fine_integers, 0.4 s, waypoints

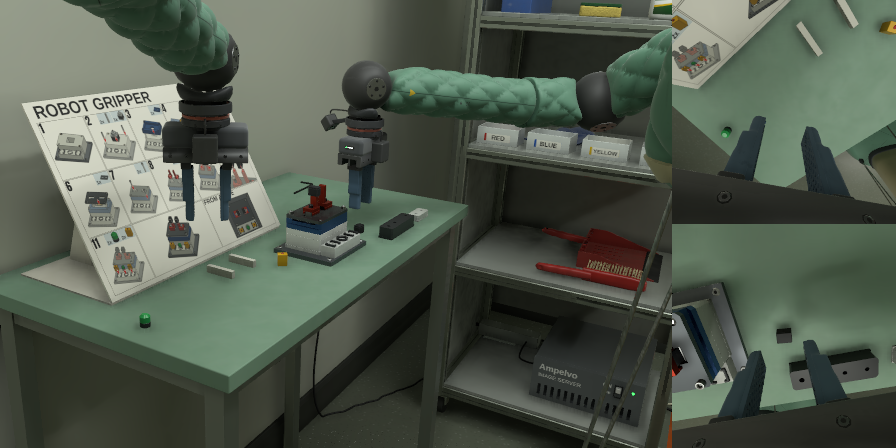R 691 110 866, 0 0 -100, 41 -91 0, 37. L 581 482 932, 0 0 -100, -49 -87 0, 35. Base. Camera -242 906 1224, 74 -59 -32, -61 -79 4
69094,11030,86610,-30670,-6614,55,3701,58055,48224,93235,-30384,7939,-24,3541,0,0,0

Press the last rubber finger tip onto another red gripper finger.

69064,10984,84783,-30907,-5549,-38,3701,58048,48222,93223,-30384,7940,-20,3541,-1,-1,3
